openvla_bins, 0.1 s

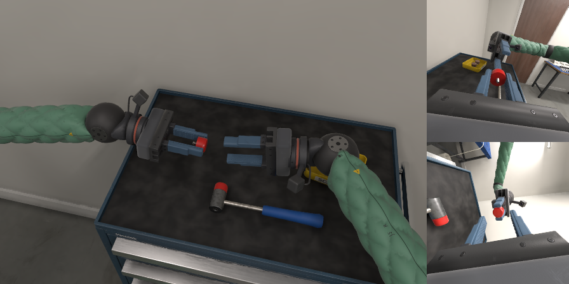R 37 18 824, -98 -4 19, -13 -58 -81, 52. L -29 5 844, 97 22 -8, -23 75 -62, 29. Camera 817, 0 -64 -77

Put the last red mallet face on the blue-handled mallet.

123 128 129 126 127 134 122 127 129 127 128 130 126 0
